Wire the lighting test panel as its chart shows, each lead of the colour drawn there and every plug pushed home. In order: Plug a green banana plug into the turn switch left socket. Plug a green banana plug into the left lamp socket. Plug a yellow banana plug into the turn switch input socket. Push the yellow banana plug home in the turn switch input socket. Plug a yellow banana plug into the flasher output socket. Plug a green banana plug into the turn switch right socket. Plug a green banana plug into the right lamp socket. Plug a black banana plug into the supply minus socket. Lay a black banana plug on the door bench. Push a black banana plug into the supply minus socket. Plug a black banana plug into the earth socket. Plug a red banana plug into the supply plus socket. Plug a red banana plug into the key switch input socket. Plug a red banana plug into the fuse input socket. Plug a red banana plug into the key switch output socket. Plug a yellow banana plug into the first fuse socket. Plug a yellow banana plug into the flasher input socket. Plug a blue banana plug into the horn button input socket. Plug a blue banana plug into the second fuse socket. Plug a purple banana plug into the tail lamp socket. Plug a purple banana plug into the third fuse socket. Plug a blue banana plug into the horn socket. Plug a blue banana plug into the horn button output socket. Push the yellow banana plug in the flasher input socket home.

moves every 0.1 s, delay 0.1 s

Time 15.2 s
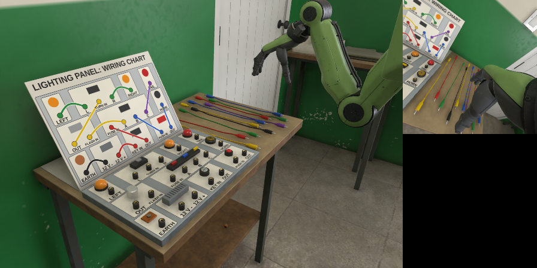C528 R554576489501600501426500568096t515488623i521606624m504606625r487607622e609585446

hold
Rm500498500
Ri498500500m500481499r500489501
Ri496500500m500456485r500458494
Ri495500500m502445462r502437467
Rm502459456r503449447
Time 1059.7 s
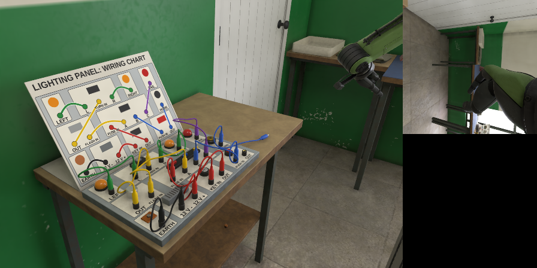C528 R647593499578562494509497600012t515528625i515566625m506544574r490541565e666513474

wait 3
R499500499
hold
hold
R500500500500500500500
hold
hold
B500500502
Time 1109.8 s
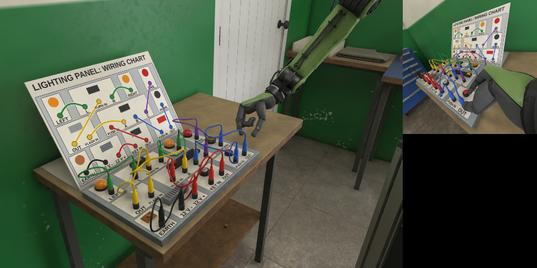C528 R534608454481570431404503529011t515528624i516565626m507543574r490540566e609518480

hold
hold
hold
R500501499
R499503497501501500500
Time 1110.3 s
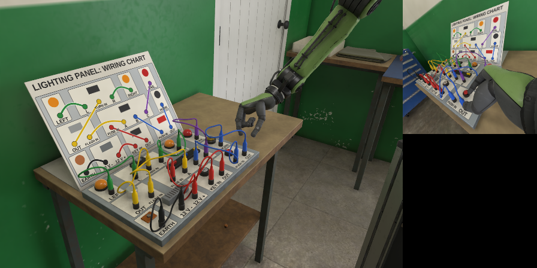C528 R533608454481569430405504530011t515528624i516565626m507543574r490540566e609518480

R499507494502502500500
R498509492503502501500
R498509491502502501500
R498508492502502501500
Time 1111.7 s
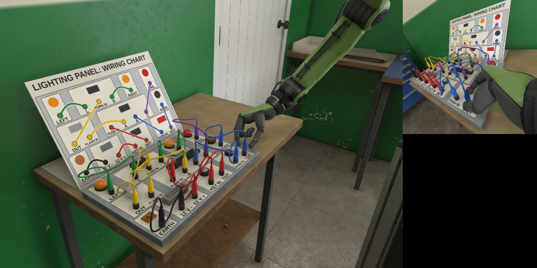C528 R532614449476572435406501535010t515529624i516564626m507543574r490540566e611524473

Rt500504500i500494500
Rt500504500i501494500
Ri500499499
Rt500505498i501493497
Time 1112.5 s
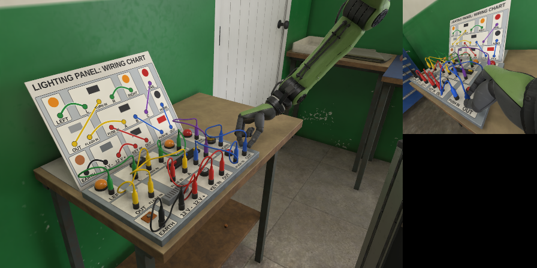C528 R531614449476572435406501535001t515535624i516557625m507544572r490541564e611524473

Rt504525489m500500497r500500497
Rm500500497
Rm500500497r500500497
hold
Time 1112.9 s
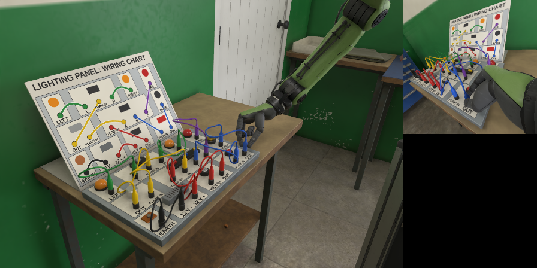C528 R532614449476572435406501535000t515535623i517556625m507544568r490540560e611524473

Rm500500497r500501497
hold
Rm500500497
Rm500501498r500501499
hold
hold
Rt505525489r500501499
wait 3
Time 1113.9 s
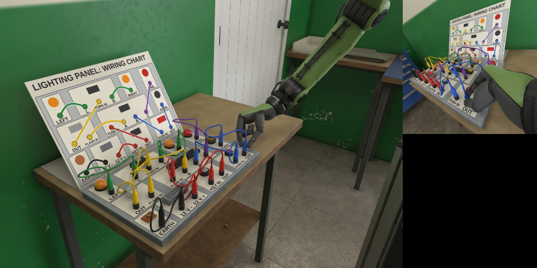C528 R532614449476572435406501535001t515535623i517557625m507545563r490543555e611524473

R500501500
R500502500500501500500
R500504500
R501505500
R501506500501501499500
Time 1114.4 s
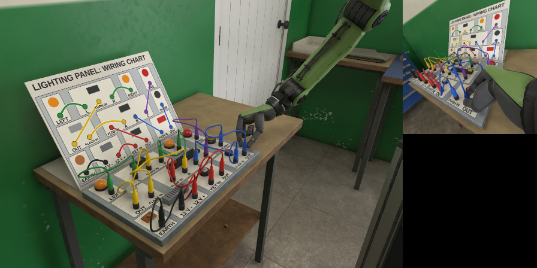C528 R531615448475572435407501536000t517535623i517557625m507545563r490543555e611525473

R501506500501501499500
hold
Rt501525490
hold
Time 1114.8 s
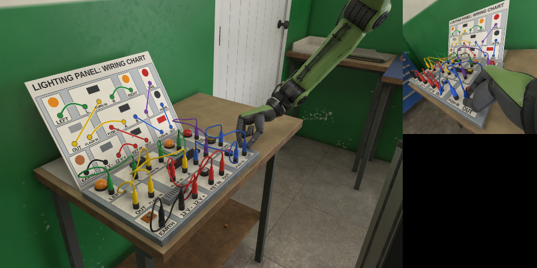C528 R531615448475572435407500536000t518535623i517556625m507545563r490543555e611526472

hold
hold
R501503500
R501502500
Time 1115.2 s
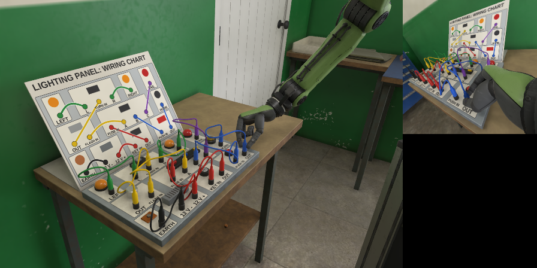C528 R531615449475572435407500536001t518535623i517556625m507545563r490543555e611526472

R501501500501500499500
R501499500
R501498500500499500500
R501498500500499500500
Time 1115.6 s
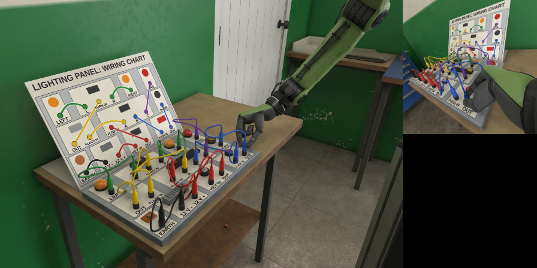C528 R531615449476572435407501536001t516535624i517556625m507545563r490543555e611525473

R501498500
hold
hold
hold
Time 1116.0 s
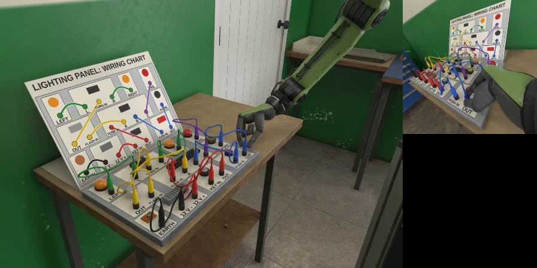C528 R532614449476572435406501535001t515535624i517556625m507545563r490543555e611524473

hold
R500498500
Rt505526489
hold
hold
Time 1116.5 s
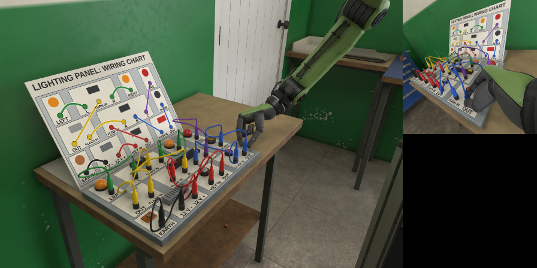C528 R532614449477572435406501535001t515535624i517556625m507545563r490543555e611524474

R500497500
R500497500500499500500
R500497500
R500497500
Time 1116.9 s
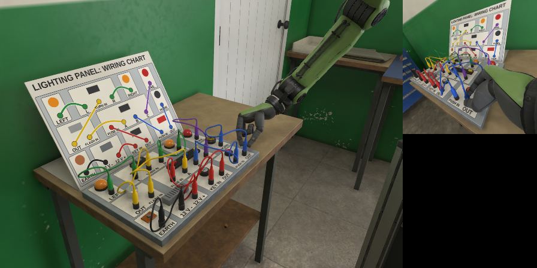C528 R532614449477572435406501535001t515535624i517556625m507545563r490543555e611524474

hold
hold
hold
hold
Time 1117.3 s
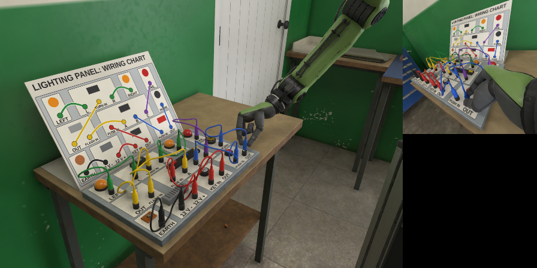C528 R531613449477572435406501534001t516535624i517556625m507545563r490543555e611523474

R501499500
R501497500500499500500
R500496500t506526489
R500495500500499500500
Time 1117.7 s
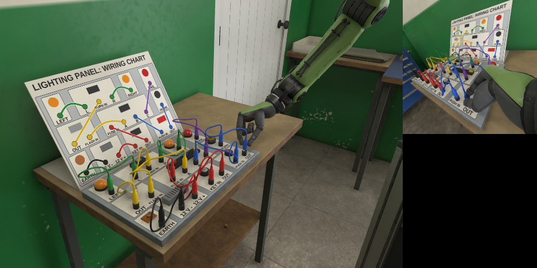C528 R532613449478572434406501533001t516535624i517556625m507545563r490543555e611523475

R500494500500498500500
R500495500
R500496500500499500500
R500497500
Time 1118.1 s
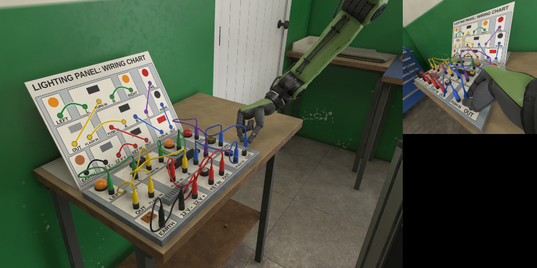C528 R532610448479572434405501531001t519534624i517556625m507545563r490543555e611521477

hold
R500499500500500500500
hold
Rt501526489i504475488
hold
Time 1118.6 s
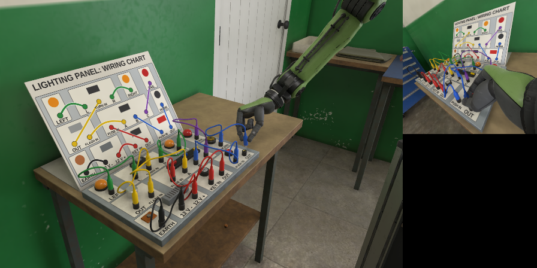C528 R532610449480572434405501531001t519535624i517556625m507545563r490543555e610520477

hold
hold
hold
R500501500500500501500
R500501500500499502500
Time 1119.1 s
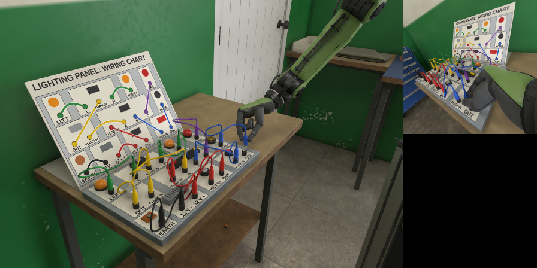C528 R532610449480572434405501531001t519535624i517556625m507545563r490543555e610520477

R500501500500498503500
R500501500499498504500
R500501500499498505500
R500502500499498505500t500526489
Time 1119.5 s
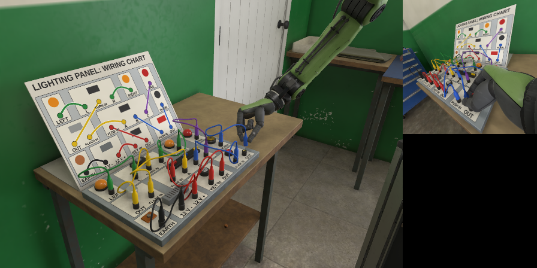C528 R532610449478571433404497529001t519535624i517556625m507545563r490543555e610522476

R500502500500499504500
hold
R500500500500500501500
hold
